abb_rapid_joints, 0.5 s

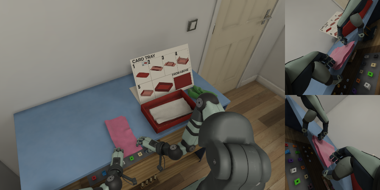R joints 105 18 16 127 -58 57 -93, 458 -42 9, 43 25 -87, 75 43 50, 39, tips 12 14 104, 18 65 105, 3 65 105, -11 65 102. L joints 89 45 43 131 -37 54 -107, 456 76 10, 42 -21 -88, -79 39 -47, 38, tips 12 -14 104, 18 -65 105, 3 -65 105, -11 -65 102. Torso joints 732. Base. Camera 8 190 911, 63 -33 -71, -46 -89 0
T_ROB_R: MoveAbsJ [104.7,18.1,16.3,127.5,-57.8,57.4,-93.1], vmax, fine, tool0;
T_ROB_R: g_MoveTo 38.6;
T_ROB_R: Set_thumb [12.2,13.6,104.4];
T_ROB_R: Set_index [17.8,64.8,105.2];
T_ROB_R: Set_middle [3.3,64.8,105.3];
T_ROB_R: Set_ring [-10.6,65.5,102.0];
T_ROB_L: MoveAbsJ [89.3,45.1,42.6,131.3,-37.2,53.7,-107.4], vmax, fine, tool0;
T_ROB_L: g_MoveTo 38.3;
T_ROB_L: Set_thumb [12.4,-13.9,104.4];
T_ROB_L: Set_index [17.7,-64.8,105.2];
T_ROB_L: Set_middle [3.0,-64.8,105.4];
T_ROB_L: Set_ring [-10.7,-65.0,101.9];
Set_torso [732.4];
Set_base [0.0,0.0,0.0];

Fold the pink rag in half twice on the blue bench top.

T_ROB_R: MoveAbsJ [89.3,21.5,20.4,122.0,-79.9,51.6,-119.5], vmax, fine, tool0;
T_ROB_R: g_MoveTo 38.9;
T_ROB_R: Set_thumb [12.3,14.0,104.4];
T_ROB_R: Set_index [17.8,64.4,105.1];
T_ROB_R: Set_middle [3.4,64.6,105.4];
T_ROB_R: Set_ring [-10.5,65.1,102.1];
T_ROB_L: MoveAbsJ [83.1,43.6,42.2,129.3,-49.8,51.1,-118.3], vmax, fine, tool0;
T_ROB_L: g_MoveTo 38.1;
T_ROB_L: Set_thumb [12.6,-14.1,104.4];
T_ROB_L: Set_index [17.6,-64.9,105.2];
T_ROB_L: Set_middle [3.0,-64.3,105.4];
T_ROB_L: Set_ring [-10.6,-64.3,101.9];
Set_torso [731.0];
Set_base [-0.2,0.0,0.0];
